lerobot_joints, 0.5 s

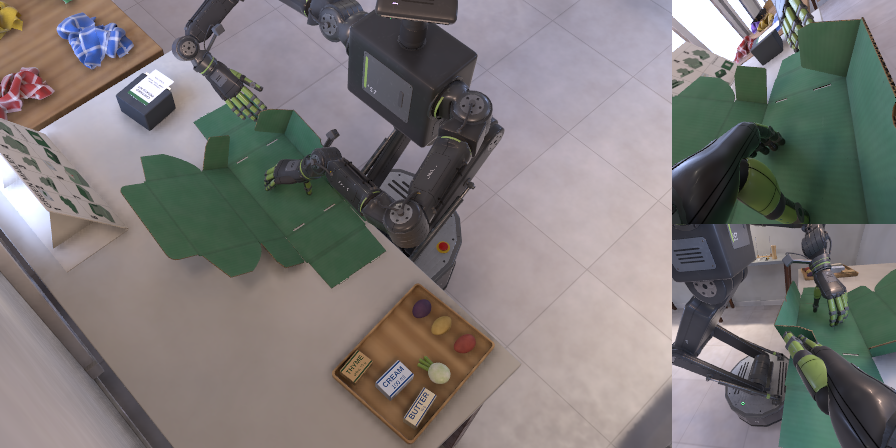R joints 20 88 -39 96 132 -93 -60, 232 -390 851, -63 12 -77, 24 97 -5, 30, tips 55 104 74, 27 145 95, 5 152 103, -18 145 98, -40 123 85. L joints 81 18 -105 114 47 -48 47, 353 -94 796, 2 -2 -100, -42 91 -3, 90, tips 15 6 124, 21 -98 125, 4 -98 126, -13 -99 121, -28 -98 106. Torso joints 349. Base. Camera 1056 772 2506, -36 -35 -87, -71 70 1
{"right_j1.pos": 20.3, "right_j2.pos": 87.6, "right_j3.pos": -38.6, "right_j4.pos": 96.2, "right_j5.pos": 131.8, "right_j6.pos": -92.8, "right_j7.pos": -59.8, "right_grip.pos": 31, "right_thumb_x.pos": 55.4, "right_thumb_y.pos": 104.0, "right_thumb_z.pos": 74.2, "right_index_x.pos": 26.8, "right_index_y.pos": 145.5, "right_index_z.pos": 94.8, "right_middle_x.pos": 4.5, "right_middle_y.pos": 152.1, "right_middle_z.pos": 102.9, "right_ring_x.pos": -17.8, "right_ring_y.pos": 144.6, "right_ring_z.pos": 97.6, "right_little_x.pos": -39.6, "right_little_y.pos": 122.9, "right_little_z.pos": 84.8, "left_j1.pos": 81.5, "left_j2.pos": 17.6, "left_j3.pos": -104.8, "left_j4.pos": 113.5, "left_j5.pos": 47.2, "left_j6.pos": -47.7, "left_j7.pos": 47.0, "left_grip.pos": 94, "left_thumb_x.pos": 15.1, "left_thumb_y.pos": 6.4, "left_thumb_z.pos": 124.3, "left_index_x.pos": 21.4, "left_index_y.pos": -98.3, "left_index_z.pos": 124.9, "left_middle_x.pos": 4.0, "left_middle_y.pos": -98.3, "left_middle_z.pos": 125.5, "left_ring_x.pos": -12.5, "left_ring_y.pos": -99.2, "left_ring_z.pos": 121.4, "left_little_x.pos": -27.8, "left_little_y.pos": -97.5, "left_little_z.pos": 105.9, "t1.pos": 349.4, "forward.pos": 0.0, "left.pos": 0.0, "turn_left.pos": 0.0}

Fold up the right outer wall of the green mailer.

{"right_j1.pos": 16.0, "right_j2.pos": 97.8, "right_j3.pos": -45.5, "right_j4.pos": 95.2, "right_j5.pos": 135.0, "right_j6.pos": -82.2, "right_j7.pos": -88.4, "right_grip.pos": 32, "right_thumb_x.pos": 54.6, "right_thumb_y.pos": 104.4, "right_thumb_z.pos": 74.4, "right_index_x.pos": 26.7, "right_index_y.pos": 145.4, "right_index_z.pos": 95.4, "right_middle_x.pos": 4.5, "right_middle_y.pos": 153.4, "right_middle_z.pos": 102.0, "right_ring_x.pos": -17.8, "right_ring_y.pos": 144.6, "right_ring_z.pos": 97.6, "right_little_x.pos": -40.4, "right_little_y.pos": 123.2, "right_little_z.pos": 84.4, "left_j1.pos": 79.3, "left_j2.pos": 18.1, "left_j3.pos": -105.7, "left_j4.pos": 113.1, "left_j5.pos": 44.5, "left_j6.pos": -46.8, "left_j7.pos": 47.7, "left_grip.pos": 78, "left_thumb_x.pos": 20.0, "left_thumb_y.pos": -11.0, "left_thumb_z.pos": 126.6, "left_index_x.pos": 21.4, "left_index_y.pos": -98.3, "left_index_z.pos": 124.9, "left_middle_x.pos": 4.2, "left_middle_y.pos": -95.4, "left_middle_z.pos": 126.1, "left_ring_x.pos": -12.5, "left_ring_y.pos": -99.2, "left_ring_z.pos": 121.8, "left_little_x.pos": -28.0, "left_little_y.pos": -99.1, "left_little_z.pos": 105.6, "t1.pos": 348.9, "forward.pos": 0.0, "left.pos": -0.1, "turn_left.pos": 0.0}
